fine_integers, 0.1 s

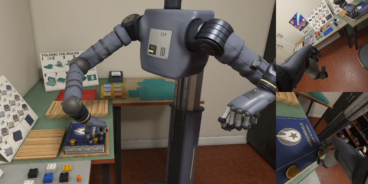R 379 -107 72, 0 0 -100, -100 -3 0, 32, tips 15 23 124, 24 70 125, 6 70 125, -10 40 66, -21 39 60. L 230 434 303, 0 0 -100, -88 48 0, 22, tips 16 -21 107, 17 -73 108, 6 -44 74, -10 -40 66, -21 -39 60. Base. Camera 823 685 631, -61 -71 -35, -76 65 2
37880,-10674,7244,22581,-21819,-67,3176,1473,2332,12403,2390,7018,12512,620,6998,12525,-978,4034,6612,-2109,3882,5985,22965,43425,30328,-16088,26974,-6,2212,1637,-2107,10675,1655,-7267,10766,603,-4371,7414,-996,-3995,6600,-2098,-3876,5996,0,0,0

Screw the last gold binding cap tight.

37863,-10674,7223,22253,-22152,-62,2565,1521,2678,12406,2393,6820,12516,621,6760,12527,-981,4040,6612,-2109,3882,5885,22952,43455,30316,-16091,26974,-11,2194,1606,-2100,10687,1658,-7272,10762,605,-4364,7365,-1002,-3984,6519,-2080,-3916,5960,-1,-9,0
